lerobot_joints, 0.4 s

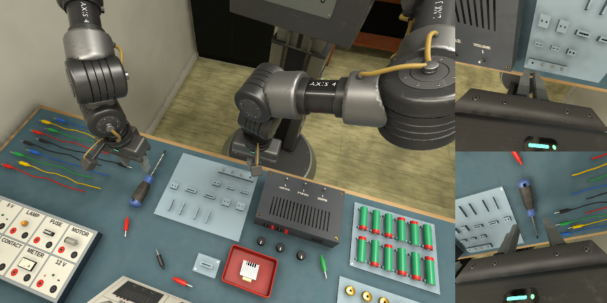R joints 98 13 -125 73 -60 17 -40, 614 -185 119, 0 0 -100, 20 -98 0, 51. L joints 91 10 -112 105 -69 -5 16, 449 81 87, 0 0 -100, 20 -98 0, 8. Torso joints 781. Base. Camera 777 200 719, -45 -28 -85, -50 86 -2
{"right_j1.pos": 98.2, "right_j2.pos": 13.3, "right_j3.pos": -124.7, "right_j4.pos": 73.0, "right_j5.pos": -60.5, "right_j6.pos": 16.7, "right_j7.pos": -39.6, "right_grip.pos": 46, "left_j1.pos": 90.6, "left_j2.pos": 10.1, "left_j3.pos": -111.8, "left_j4.pos": 105.4, "left_j5.pos": -68.8, "left_j6.pos": -5.2, "left_j7.pos": 16.0, "left_grip.pos": 7, "t1.pos": 781.3, "forward.pos": 0.0, "left.pos": 0.0, "turn_left.pos": 0.0}

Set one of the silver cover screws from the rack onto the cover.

{"right_j1.pos": 98.2, "right_j2.pos": 13.3, "right_j3.pos": -124.6, "right_j4.pos": 73.1, "right_j5.pos": -60.4, "right_j6.pos": 16.7, "right_j7.pos": -39.6, "right_grip.pos": 46, "left_j1.pos": 92.1, "left_j2.pos": 14.7, "left_j3.pos": -113.0, "left_j4.pos": 111.0, "left_j5.pos": -68.2, "left_j6.pos": -6.0, "left_j7.pos": 16.5, "left_grip.pos": 5, "t1.pos": 781.5, "forward.pos": 0.0, "left.pos": 0.0, "turn_left.pos": 0.0}
